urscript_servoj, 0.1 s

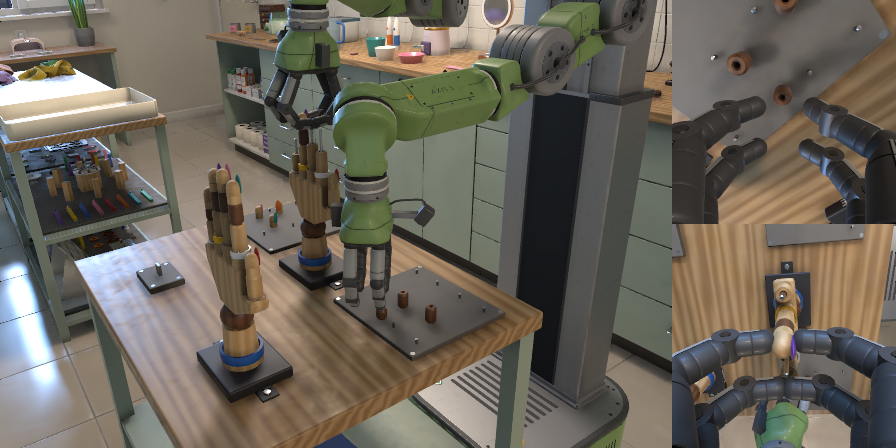R joints -26 20 70 20 121 140 -28, 564 11 1034, 4 -8 -100, -100 3 -4, 10, tips 19 -13 129, 18 13 130, -18 5 128, -18 -6 128. L joints -1 12 47 30 35 -109 -99, 582 193 832, 0 0 -100, 70 72 0, 27, tips 18 21 147, 18 -21 146, -18 -21 146, -18 20 146. Torso joints 758. Base. Camera 1010 800 1269, -48 -78 -40, -84 54 -5
servoj([-0.4498, 0.3413, 1.2185, 0.3436, 2.1053, 2.4461, -0.4936]) # right
rq_move(235) # right
set_thumb([0.019, -0.013, 0.129]) # right
set_index([0.018, 0.013, 0.130]) # right
set_middle([-0.018, 0.005, 0.128]) # right
set_ring([-0.018, -0.006, 0.128]) # right
servoj([-0.0093, 0.2046, 0.8252, 0.5310, 0.6102, -1.8981, -1.7254]) # left
rq_move(201) # left
set_thumb([0.018, 0.021, 0.147]) # left
set_index([0.018, -0.021, 0.146]) # left
set_middle([-0.018, -0.021, 0.146]) # left
set_ring([-0.018, 0.020, 0.146]) # left
set_torso([0.758])
set_base([0.000, 0.000, 0.0000])

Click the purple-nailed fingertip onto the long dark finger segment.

servoj([-0.4469, 0.3285, 1.2050, 0.3575, 2.1226, 2.4346, -0.4848]) # right
rq_move(255) # right
set_thumb([0.019, 0.001, 0.122]) # right
set_index([0.016, -0.009, 0.117]) # right
set_middle([-0.018, -0.008, 0.119]) # right
set_ring([-0.018, 0.008, 0.119]) # right
servoj([-0.0090, 0.2086, 0.8231, 0.5285, 0.6105, -1.8984, -1.7254]) # left
set_index([0.018, -0.022, 0.146]) # left
set_middle([-0.018, -0.020, 0.146]) # left
set_ring([-0.018, 0.021, 0.147]) # left
set_base([0.000, 0.000, -0.0001])
